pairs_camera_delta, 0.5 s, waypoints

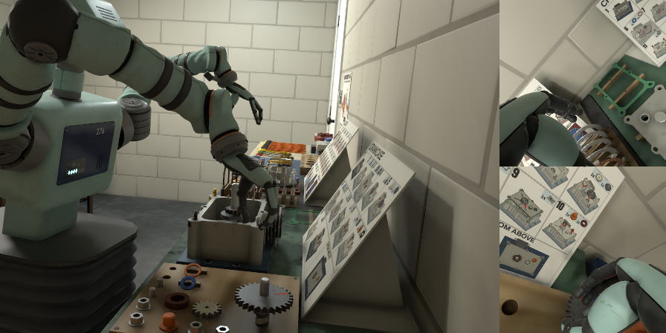R 10 90 757, -6 98 17, 80 14 -58, 27, tips 13 20 104, 18 58 105, 3 60 105. L -23 -140 1349, -6 98 18, -99 -8 11, 81, tips 13 10 103, 18 -89 104, 3 -90 105. Camera 1241, 6 -98 -18

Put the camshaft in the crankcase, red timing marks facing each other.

R: position x=+13 y=+31 z=-90 rotation rx=+0.6 ry=-0.1 rz=+0.3 grip=+4 thumb thumb_x=+0 thumb_y=-2 thumb_z=+0 index index_x=+0 index_y=+2 index_z=+0 middle middle_x=+0 middle_y=+1 middle_z=+0 | L: position x=+0 y=+0 z=+0 rotation rx=+0.1 ry=+0.0 rz=+0.0
